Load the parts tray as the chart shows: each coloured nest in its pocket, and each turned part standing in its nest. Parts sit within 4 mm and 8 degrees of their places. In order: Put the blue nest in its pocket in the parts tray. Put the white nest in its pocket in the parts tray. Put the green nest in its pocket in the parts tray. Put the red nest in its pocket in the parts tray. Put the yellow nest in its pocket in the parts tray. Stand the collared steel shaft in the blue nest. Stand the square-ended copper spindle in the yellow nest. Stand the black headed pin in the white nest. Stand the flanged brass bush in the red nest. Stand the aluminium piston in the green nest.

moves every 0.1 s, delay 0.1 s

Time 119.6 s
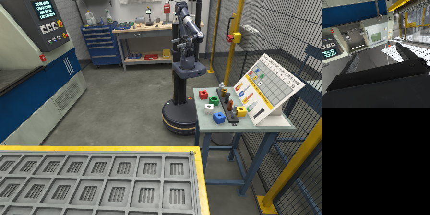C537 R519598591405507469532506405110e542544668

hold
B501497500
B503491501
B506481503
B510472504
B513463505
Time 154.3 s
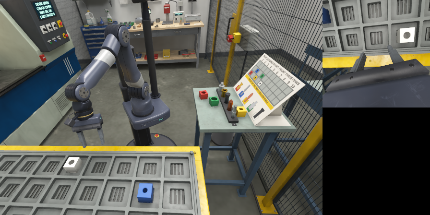C537 R420628362505595469402500482066e445543452

R556501515500487500500
R556502515500487499500
R554502515500488499500
R555502515500488499500
R555502515500487499500
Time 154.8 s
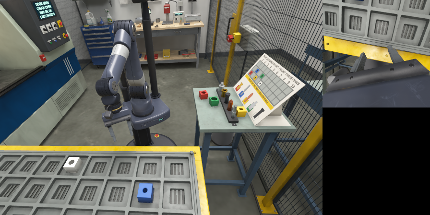C537 R453630372513595471410499457066e453540466

R555502517500487499500
R554502518500487499500
R554502520500487499500
R553502522500487499500
R553502524500487499500
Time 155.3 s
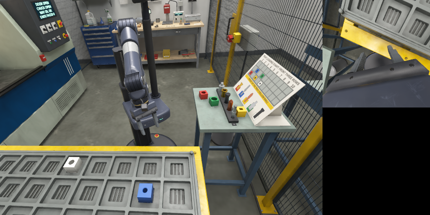C537 R480631382519595474421499438066e454540471

R551502525501487499500
R550502527501486499500
R548502529500487499500
R547502531500488499500
R547502533500487499500
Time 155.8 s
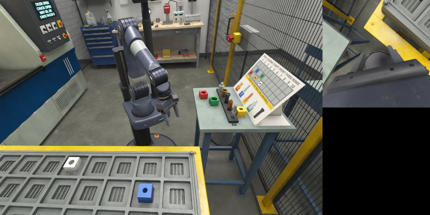C537 R510632399526595480441499419066e454540473

R546503534500487499500
R545503536501488498500
R543502537501488498500
R541502539500488499500
R540502540500488499500
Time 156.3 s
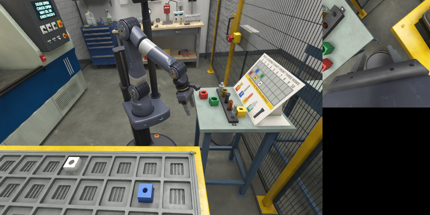C537 R531634417530594487459500409066e456540471

R540502540501487499500
R540503541501487499500
R540503542500487499500
R539503542500486499500
R537504540501484499500
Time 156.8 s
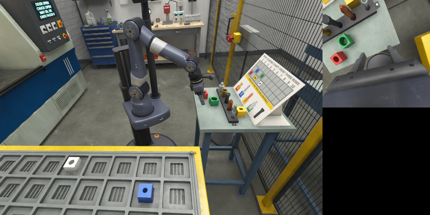C537 R554635443533594494485499401066e467541469

R536505538501483499500
R533507535500485499500
R529509531500489499500
R527514528
R524518525501498500500
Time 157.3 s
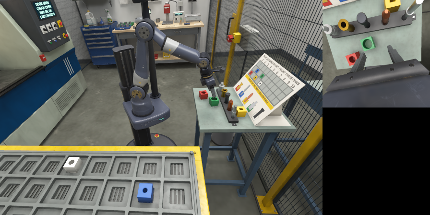C537 R572639462534594503510499400066e481544470

R516520517
R507517508
R501510502
R500503500
hold
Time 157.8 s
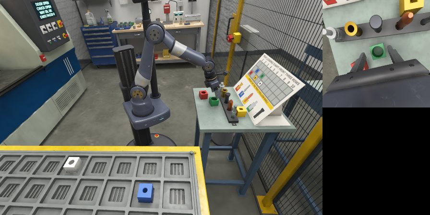C537 R578647469534594504511500401066e489547471

hold
hold
hold
R498499499
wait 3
R498508500
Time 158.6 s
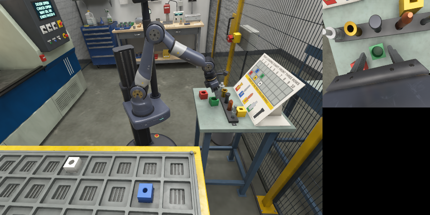C537 R578647469534594504511500401066e489547471

R497517500500499500500
R497523500
R498524499500500499497
R499521499500500499497
R498517500
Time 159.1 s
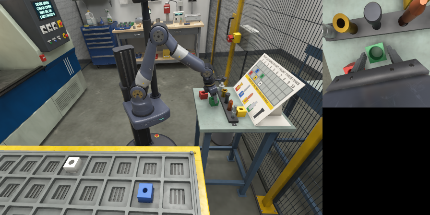C537 R577659469534594504511500401063e494550471

R498510500
hold
hold
R499499500500500500460
R500499500500500500460
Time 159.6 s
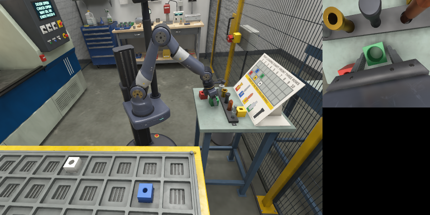C537 R577662469534594504512500401054e496550470

R500499500500500500460
R499499500500500500490
R499499500500500500490
R499499500500500500490
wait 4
R499490500
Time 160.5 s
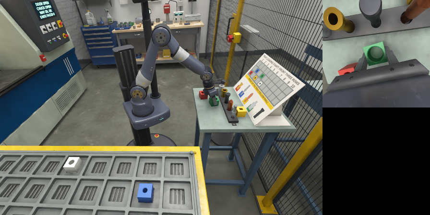C537 R577662469534594504512500401050e496550471

R499479499
R498466498
R495458494
R487456486
R480459477500501500500
